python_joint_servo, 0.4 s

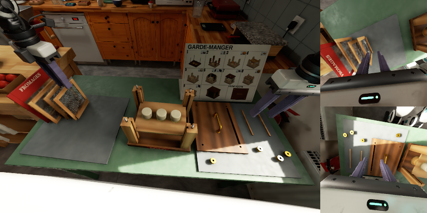R joints 86 68 -76 111 92 -99 41, 415 -329 198, 1 1 -100, -4 100 1, 50. L joints 107 66 -102 86 -83 94 5, 475 439 213, 0 0 -100, -25 -97 0, 30. Torso joints 405. Base. Head 6 53. Camera 144 8 546, 60 6 -80, 10 -99 0
right.servo_j([1.501, 1.182, -1.333, 1.943, 1.610, -1.732, 0.723])
right.gripper.move(0.050)
left.servo_j([1.873, 1.160, -1.786, 1.498, -1.454, 1.646, 0.079])
left.gripper.move(0.030)
torso.move(0.405)
base.move(0.000, 0.000, 0.000)
head.move(0.100, 0.919)

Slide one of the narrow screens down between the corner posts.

left.servo_j([1.849, 1.162, -1.789, 1.387, -1.473, 1.630, 0.187])
head.move(0.099, 0.919)
